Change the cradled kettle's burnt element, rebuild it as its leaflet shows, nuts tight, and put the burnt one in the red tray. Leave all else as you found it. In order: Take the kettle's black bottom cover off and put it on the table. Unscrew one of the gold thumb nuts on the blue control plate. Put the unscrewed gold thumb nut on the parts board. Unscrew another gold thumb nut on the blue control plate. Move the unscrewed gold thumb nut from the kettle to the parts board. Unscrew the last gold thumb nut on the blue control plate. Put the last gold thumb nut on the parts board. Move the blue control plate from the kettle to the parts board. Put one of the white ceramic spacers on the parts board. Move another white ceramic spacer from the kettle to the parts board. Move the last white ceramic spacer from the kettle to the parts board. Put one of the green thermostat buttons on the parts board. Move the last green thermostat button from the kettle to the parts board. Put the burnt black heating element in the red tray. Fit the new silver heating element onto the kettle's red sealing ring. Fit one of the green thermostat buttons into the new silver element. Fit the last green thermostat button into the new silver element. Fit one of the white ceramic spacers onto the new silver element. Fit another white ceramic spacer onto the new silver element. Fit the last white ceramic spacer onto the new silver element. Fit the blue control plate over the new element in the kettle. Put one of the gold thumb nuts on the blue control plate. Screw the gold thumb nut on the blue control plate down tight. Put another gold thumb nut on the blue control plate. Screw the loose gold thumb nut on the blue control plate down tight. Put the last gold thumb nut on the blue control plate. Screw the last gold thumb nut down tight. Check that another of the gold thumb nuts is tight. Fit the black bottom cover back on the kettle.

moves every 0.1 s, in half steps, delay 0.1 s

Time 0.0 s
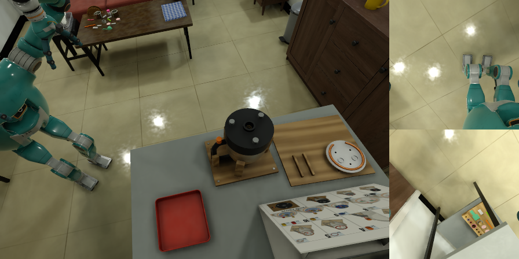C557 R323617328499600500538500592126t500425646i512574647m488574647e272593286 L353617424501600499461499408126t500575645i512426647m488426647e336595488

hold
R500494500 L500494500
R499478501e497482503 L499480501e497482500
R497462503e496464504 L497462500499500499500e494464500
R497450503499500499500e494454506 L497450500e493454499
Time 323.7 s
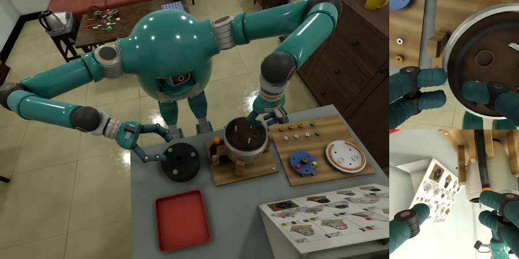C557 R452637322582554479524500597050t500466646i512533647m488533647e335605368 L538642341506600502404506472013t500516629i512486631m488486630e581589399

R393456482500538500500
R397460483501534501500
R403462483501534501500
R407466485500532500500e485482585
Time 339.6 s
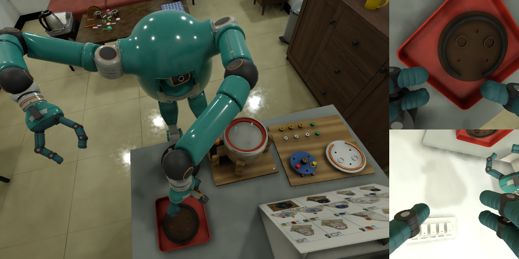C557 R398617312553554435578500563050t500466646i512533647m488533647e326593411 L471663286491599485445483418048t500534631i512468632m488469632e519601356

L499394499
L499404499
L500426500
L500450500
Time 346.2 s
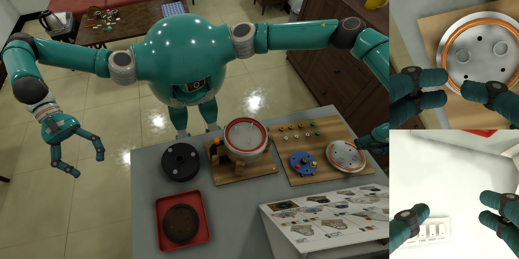C557 R414617301553554435578500563050t500466646i512533647m488533647e341593401 L632677329500600501401500513011t500514629i512487631m488486631e607609398

hold
L500500500
hold
hold
L511506500
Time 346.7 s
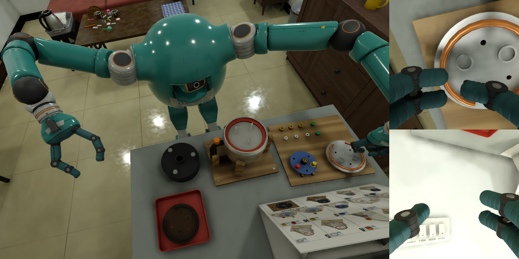C557 R414617301553554435578500563050t500466646i512533647m488533647e341593401 L632679329500600501401500513011t500514629i512487631m488486631e607609398

L523514497
L517530497
L508542500e497510489
L503542500
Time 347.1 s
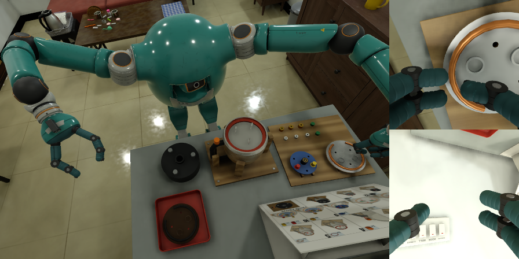C557 R414617301553554435578500563050t500466646i512533647m488533647e341593401 L635684328500600501401500513011t500514629i512487631m488486631e606612396

L501532499
L501522501
L500510500
hold
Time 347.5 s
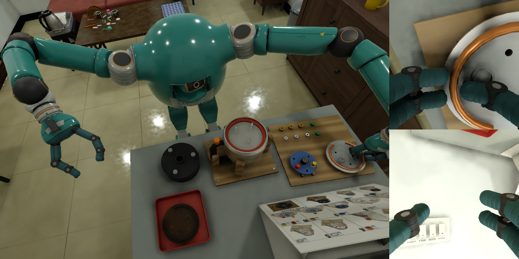C557 R414617301553554435578500563050t500466646i512533647m488533647e341593401 L635689328500600500401500513010t500514628i512487631m488486631e606613395

Lt500501502
Lt500498502i500505500m500504500
Lt500497502m500505500
Li500505500m500505500
Lt500497501i500506500m500505500
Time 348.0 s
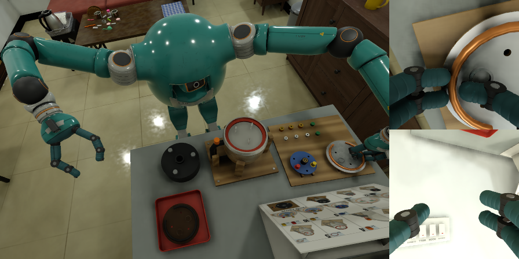C557 R414617301553554435578500563050t500466646i512533647m488533647e341593401 L635690328500600500401500513004t500511628i512490631m488490631e606613395

Lt500502501i500500499m500505500
L500504500t500494496i500507496m500507496
L500502500t500485489i500513491m500512491
L500498500500500500500t500479483i500518487m500517486
L500494500500500503500i500518488m500517487
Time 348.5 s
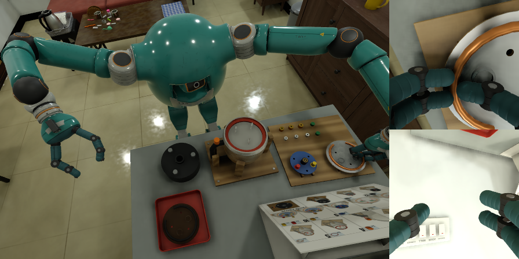C557 R414617301553554435578500563050t500466646i512533647m488533647e341593401 L635690328500600500401500513001t500511629i512492630m488492631e606613395

L500488500501500504500t500478483i500519487m500519487
L499486499501500504500t500480484i500518489m500517489
L499482499t500483487i500515491m500515491
L500478500t500484488i500514492m500513492
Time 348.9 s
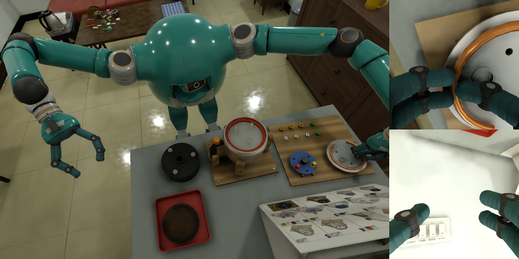C557 R414617301553554435578500563050t500466646i512533647m488533647e341593401 L635687328497600501401497513000t500510630i512493631m488493631e606613394

L500474500t500483486i500514491m500514490
L500474500t500481484i500516489m500516489
L500482500t500479482i500518488m500517487
Lt500479480i500519487m500518486
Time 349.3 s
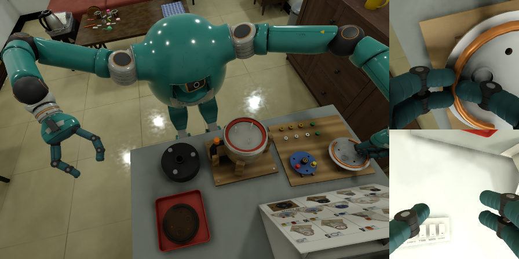C557 R414617301553554435578500563050t500466646i512533647m488533647e341593401 L635682328497600501401497513000t500510630i512493631m488493631e606611395

hold
hold
L500474500
L497448500500498503500
L494422500
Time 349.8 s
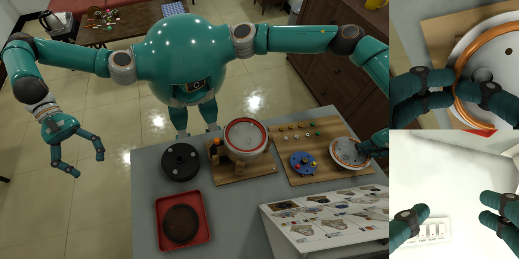C557 R414617301553554435578500563050t500466646i512533647m488533647e341593401 L635678328497600501401497513000t500509630i512493631m488493631e606609396

L490410501
L482404501500498500500
L475406503
L465408504
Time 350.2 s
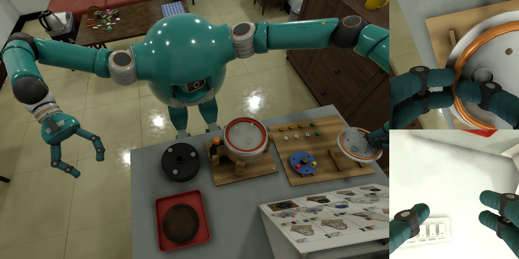C557 R414617301553554435578500563050t500466646i512533647m488533647e341593401 L632659329496600500401496511000t500509630i512493631m488493631e606603398

L453414504501498501500e493466510
L439424504
L428438506
L418454508
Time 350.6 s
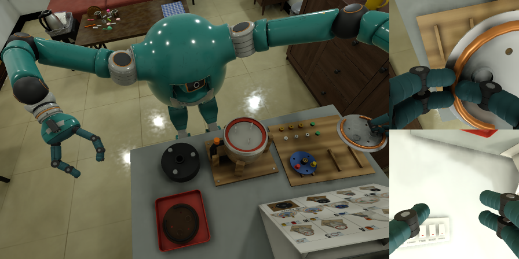C557 R414618301553554435578500563050t500466646i512533647m488533647e341593401 L623643329496600500401496510000t500509630i512493631m488493631e605598400

L409468508500498503500
L404482508
L402494509t500479480i500518488m500518487
L402498509501498501500
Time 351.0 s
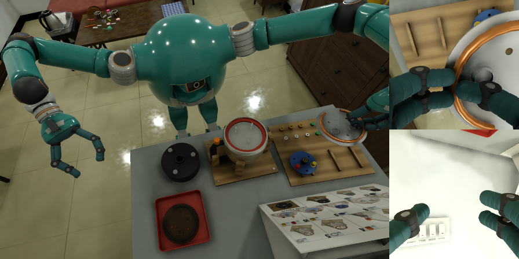C557 R414617301553554435578500563050t500466646i512533647m488533647e341593401 L601636331496600500401496509000t500509630i512493631m488493631e605595404

L402500509e494488497
L401500508500498503500
L402498509
L404498508
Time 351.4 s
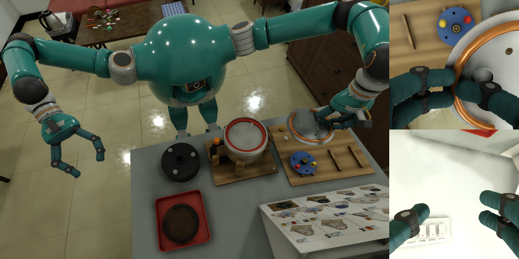C557 R414618301553554435578500563050t500466646i512533647m488533647e341593401 L582636333496600500400496508000t500509630i512493631m488493631e604594403

L402500509500498503500
L402500509
L402500509e479482467
L402502509500498503500e475480463
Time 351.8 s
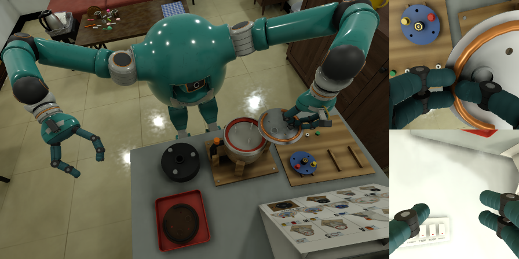C557 R414617301553554435578500563050t500466646i512533647m488533647e341593401 L558636335495600500400495507000t500509630i512493631m488493631e600590395

L408504509e474482462
L428510506
L453516504
L477512503t500478479
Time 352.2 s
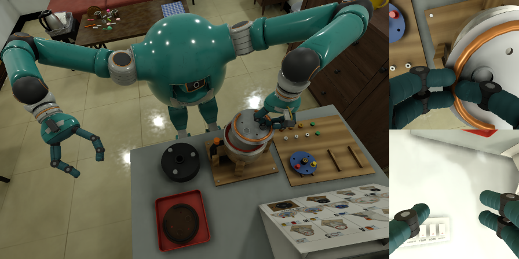C557 R414617301553554435578500563050t500466646i512533647m488533647e341593401 L540638336495600500400495506000t500509630i512493631m488493631e596588388

L493502501
hold
hold
L501504499500500500500
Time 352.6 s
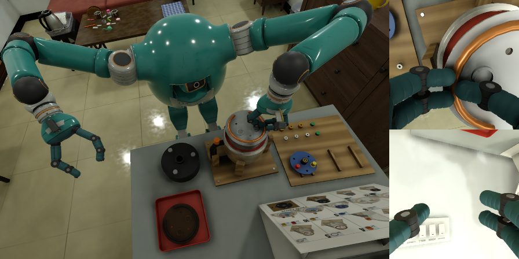C557 R414617301553554435578500563050t500466646i512533647m488533647e341593401 L538639336494600500400494506000t500509630i512493631m488493631e595588388

L501510499501502499500
L500510500
L500508500
L500506500
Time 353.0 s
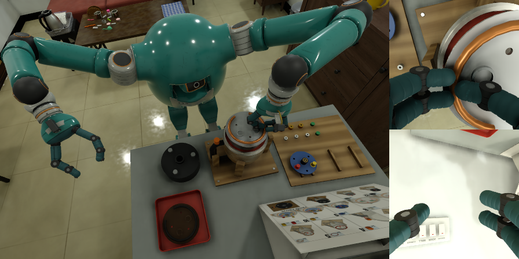C557 R414617301553554435578500563050t500466646i512533647m488533647e341593401 L538641336495600501400495507000t500509630i512493631m488493631e595589387

L500506500
L500504500
L500504500
L500504500
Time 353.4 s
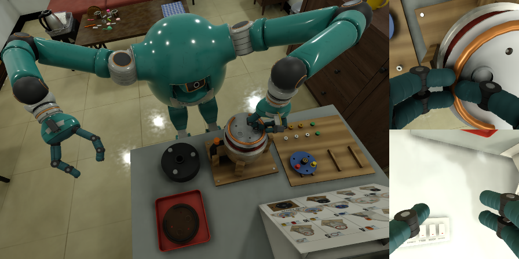C557 R414617301553554435578500563050t500466646i512533647m488533647e341593401 L538642336495600501400495507000t500509630i512493631m488493631e595589387

L500504500
L500502500t500478478i500517489m500517488
L500502500
L500504500
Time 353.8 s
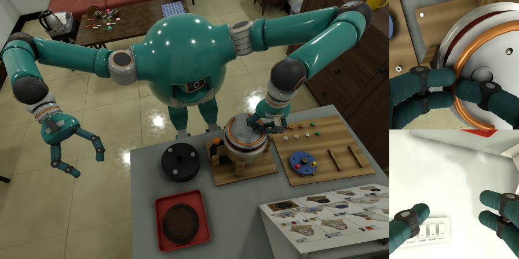C557 R414617301553554435578500563050t500466646i512533647m488533647e341593401 L538643336495600501400495507000t500509630i512493631m488493631e596589387

hold
hold
L499500501
hold
hold
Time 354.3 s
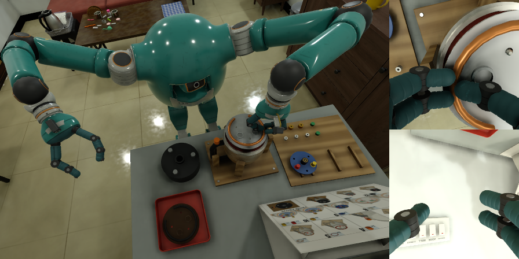C557 R414617301553554435578500563050t500466646i512533647m488533647e341593401 L538644336495600501400495507000t500509629i512493631m488493631e596590387

L500504500
L500510500
L500514500
L500514500499500499500
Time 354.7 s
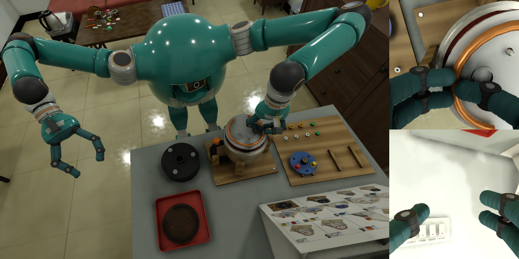C557 R414617301553554435578500563050t500466646i512533647m488533647e341593401 L538645336495600501400495507000t500509629i512493631m488493631e596590387

L500512500499500496500
L500510500499500493500
L500510500500500492500
L500508500500500494500
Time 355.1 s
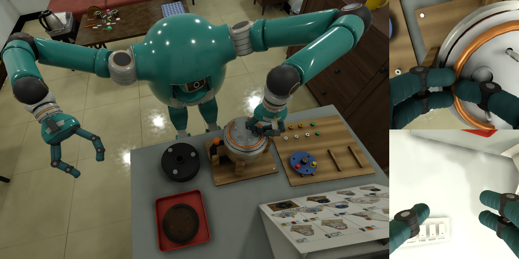C557 R414617301553554435578500563050t500466646i512533647m488533647e341593401 L538648336499600500400499507000t500509629i512493631m488493631e595591386

L500506500499500493500
L500506500500500492500
L499506501500500492500
L500506500500500494500
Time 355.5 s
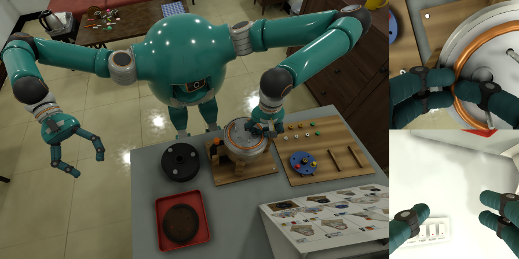C557 R414617301553554435578500563050t500466646i512533647m488533647e341593401 L538649336504600500400504507000t500509629i512493631m488493631e594590383

hold
L501506501t500483483i500514492m500514491
Lt500493495i500505498m500505498
Lt500501500i500499500m500499500
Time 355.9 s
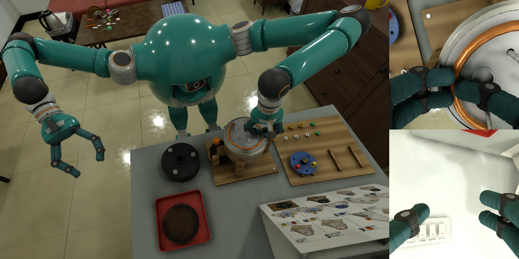C557 R414617301553554435578500563050t500466646i512533647m488533647e341593401 L538650336505600499400506507000t500509629i512493631m488493631e594590383

Lt500502500i500498500m500498500
Lt500503499i500496500m500496500
Lt500504499i500495500m500495500
L501504499500500497500t500505499i500494499m500494499
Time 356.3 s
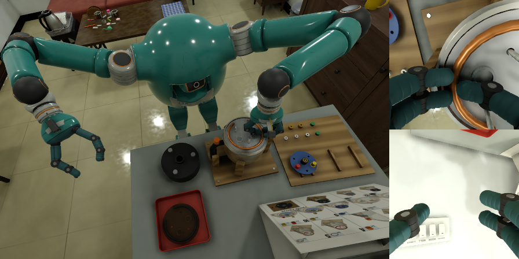C557 R414617301553554435578500563050t500466646i512533647m488533647e341593401 L538650336506600499400506507003t500511630i512491631m488491632e594590383

Lt500505500
L500502500i500496500m500495500
Lt500503502m500498500
Li500501500m500501500
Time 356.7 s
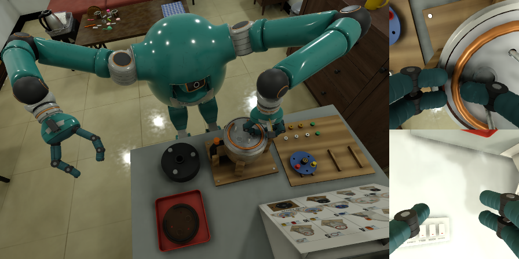C557 R414617301553554435578500563050t500466646i512533647m488533647e341593401 L538650336507600499400507507012t500514628i512485631m488485631e593590383

Lt500502503
Lt500502503
Lt500502503
Lt500502503
hold
L500500500
L500494500
L500486500
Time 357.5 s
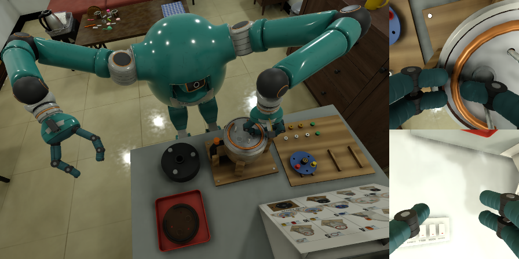C557 R414617301553554435578500563050t500466646i512533647m488533647e341593401 L538649336507600499400507507011t500514630i512487630m488487630e593590383

L500476500e496486504
L500468500t500499499e494482506
L500460500
L501454499t500498498
